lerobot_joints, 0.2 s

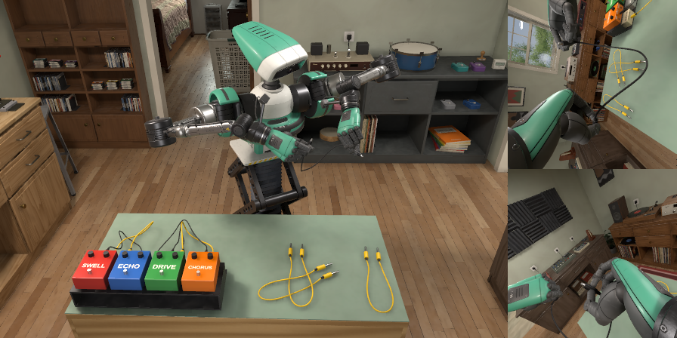R joints 110 69 -86 115 107 -34 68, 511 -92 368, 1 90 -44, 100 -1 0, 0, tips 19 35 106, 20 55 107, 7 45 62, -10 43 56, -22 41 51. L joints 134 44 -103 111 86 -60 5, 515 78 315, 42 28 -86, -54 84 1, 0, tips 15 -36 124, 16 -56 125, 7 -45 63, -10 -43 55, -22 -42 51. Torso joints 262. Base. Camera 1478 -682 992, -79 32 -53, 40 92 -3
{"right_j1.pos": 110.2, "right_j2.pos": 69.4, "right_j3.pos": -85.8, "right_j4.pos": 114.5, "right_j5.pos": 106.9, "right_j6.pos": -34.0, "right_j7.pos": 68.5, "right_grip.pos": 0, "right_thumb_x.pos": 18.5, "right_thumb_y.pos": 35.3, "right_thumb_z.pos": 106.1, "right_index_x.pos": 19.8, "right_index_y.pos": 55.1, "right_index_z.pos": 107.5, "right_middle_x.pos": 6.6, "right_middle_y.pos": 45.3, "right_middle_z.pos": 62.3, "right_ring_x.pos": -10.0, "right_ring_y.pos": 42.9, "right_ring_z.pos": 55.8, "right_little_x.pos": -21.7, "right_little_y.pos": 41.4, "right_little_z.pos": 50.9, "left_j1.pos": 134.2, "left_j2.pos": 44.1, "left_j3.pos": -103.3, "left_j4.pos": 111.4, "left_j5.pos": 86.3, "left_j6.pos": -60.4, "left_j7.pos": 5.1, "left_grip.pos": 0, "left_thumb_x.pos": 14.9, "left_thumb_y.pos": -35.5, "left_thumb_z.pos": 123.9, "left_index_x.pos": 16.1, "left_index_y.pos": -56.1, "left_index_z.pos": 125.1, "left_middle_x.pos": 6.6, "left_middle_y.pos": -45.0, "left_middle_z.pos": 63.1, "left_ring_x.pos": -10.0, "left_ring_y.pos": -43.2, "left_ring_z.pos": 55.4, "left_little_x.pos": -21.9, "left_little_y.pos": -41.8, "left_little_z.pos": 50.6, "t1.pos": 262.3, "forward.pos": 0.0, "left.pos": 0.0, "turn_left.pos": 0.0}

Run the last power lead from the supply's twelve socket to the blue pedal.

{"right_j1.pos": 109.1, "right_j2.pos": 69.9, "right_j3.pos": -86.3, "right_j4.pos": 115.3, "right_j5.pos": 105.7, "right_j6.pos": -33.5, "right_j7.pos": 68.2, "right_grip.pos": 0, "right_thumb_x.pos": 19.4, "right_thumb_y.pos": 42.4, "right_thumb_z.pos": 102.9, "right_index_x.pos": 20.1, "right_index_y.pos": 48.1, "right_index_z.pos": 103.2, "right_middle_x.pos": 6.7, "right_middle_y.pos": 44.5, "right_middle_z.pos": 62.9, "right_ring_x.pos": -10.1, "right_ring_y.pos": 43.2, "right_ring_z.pos": 55.6, "right_little_x.pos": -21.2, "right_little_y.pos": 41.0, "right_little_z.pos": 51.3, "left_j1.pos": 135.9, "left_j2.pos": 52.3, "left_j3.pos": -100.9, "left_j4.pos": 116.9, "left_j5.pos": 85.1, "left_j6.pos": -57.6, "left_j7.pos": -8.9, "left_grip.pos": 0, "left_thumb_x.pos": 16.3, "left_thumb_y.pos": -49.1, "left_thumb_z.pos": 119.4, "left_index_x.pos": 17.9, "left_index_y.pos": -43.7, "left_index_z.pos": 120.6, "left_middle_x.pos": 6.6, "left_middle_y.pos": -45.1, "left_middle_z.pos": 63.1, "left_ring_x.pos": -10.3, "left_ring_y.pos": -42.7, "left_ring_z.pos": 55.6, "left_little_x.pos": -21.5, "left_little_y.pos": -41.8, "left_little_z.pos": 50.6, "t1.pos": 262.2, "forward.pos": 0.0, "left.pos": 0.0, "turn_left.pos": 0.0}
